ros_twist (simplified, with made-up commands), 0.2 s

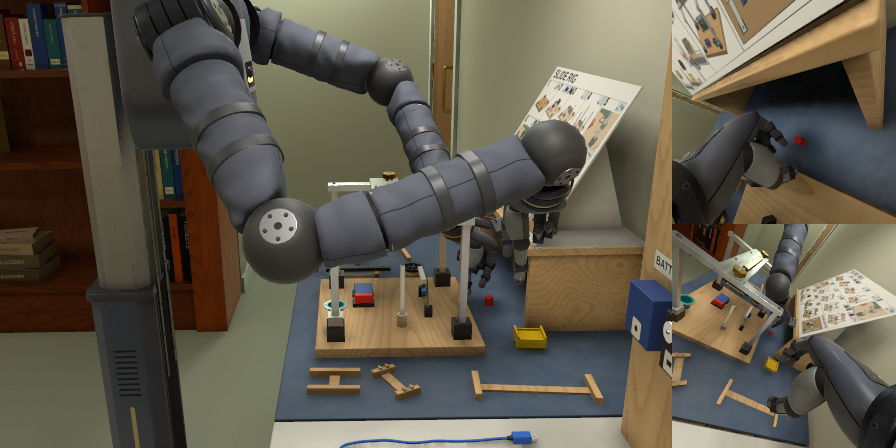R 509 -271 1033, 3 14 -99, 17 97 14, 56, tips 15 11 125, 24 82 126, 7 82 125, -10 40 66, -21 39 59. L 527 40 863, -5 8 -100, -74 -67 -1, 19, tips 15 -23 125, 15 -70 125, 6 -44 74, -10 -40 66, -22 -39 60. Base. Camera 251 -1112 1362, 1 95 -30, 100 -2 -2

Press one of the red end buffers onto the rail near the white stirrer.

right_twist: {linear: {x: 0.000, y: 0.000, z: 0.000}, angular: {x: 0.00, y: 0.00, z: 0.00}}
right_gripper: {position: 0.057}
right_thumb: {thumb_x: 0.000, thumb_y: 0.000, thumb_z: 0.000}
right_index: {index_x: 0.000, index_y: 0.000, index_z: 0.000}
right_middle: {middle_x: 0.000, middle_y: 0.000, middle_z: 0.000}
right_ring: {ring_x: 0.000, ring_y: 0.000, ring_z: 0.000}
right_little: {little_x: 0.000, little_y: 0.000, little_z: 0.000}
left_twist: {linear: {x: 0.030, y: 0.027, z: -0.017}, angular: {x: 0.03, y: -0.03, z: -0.13}}
left_gripper: {position: 0.019}
left_thumb: {thumb_x: 0.000, thumb_y: 0.000, thumb_z: 0.000}
left_index: {index_x: 0.000, index_y: 0.000, index_z: 0.000}
left_middle: {middle_x: 0.000, middle_y: 0.000, middle_z: 0.000}
left_ring: {ring_x: 0.000, ring_y: 0.000, ring_z: 0.000}
left_little: {little_x: 0.000, little_y: 0.000, little_z: 0.000}
cmd_vel: {linear: {x: 0.000, y: 0.000}, angular: {z: 0.00}}
